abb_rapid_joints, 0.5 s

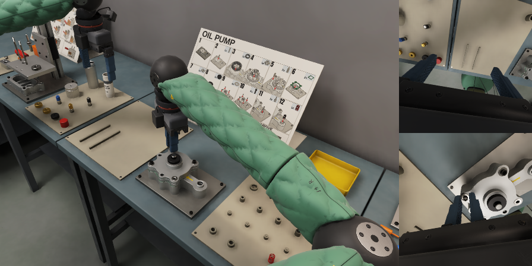R joints 86 22 -79 104 -92 100 105, 703 76 855, 0 0 -100, -40 -91 0, 16. L joints 98 62 -79 110 100 -106 50, 699 361 982, -1 0 -100, 0 -100 0, 110. Torso joints 459. Base. Camera 251 -380 1388, 62 50 -61, 64 -77 3
T_ROB_R: MoveAbsJ [86.0,21.6,-78.6,103.8,-91.8,100.4,105.5], vmax, fine, tool0;
T_ROB_R: g_MoveTo 16.0;
T_ROB_L: MoveAbsJ [98.3,61.8,-79.1,110.2,99.9,-105.8,50.3], vmax, fine, tool0;
T_ROB_L: g_MoveTo 109.9;
Set_torso [459.0];
Set_base [0.0,0.0,0.0];

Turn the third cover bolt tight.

T_ROB_R: MoveAbsJ [86.1,21.8,-78.8,104.1,-91.8,99.9,69.3], vmax, fine, tool0;
Set_base [0.1,0.0,0.0];
